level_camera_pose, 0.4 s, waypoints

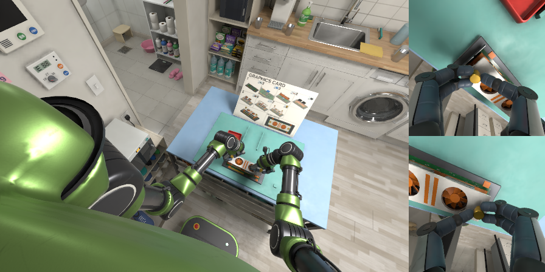R 299 873 320, 0 100 0, 100 0 -1, 10, tips 0 -13 130, 12 14 131, -12 14 131. L 156 873 398, -1 100 0, 97 1 24, 10, tips 0 13 130, 12 -14 131, -12 -13 130. Base. Camera 948, 0 85 53, 100 0 0
R575718330500600500600500499010t500500500i500500500m500500500 L539718350499600500597501524010t500500500i500500500m500500500 B500500500

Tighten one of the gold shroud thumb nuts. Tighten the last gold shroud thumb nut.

R575718331500600500547500412000t500509493i500492496m500491496 L539718349500600500568500427000t500490494i500508496m500506497
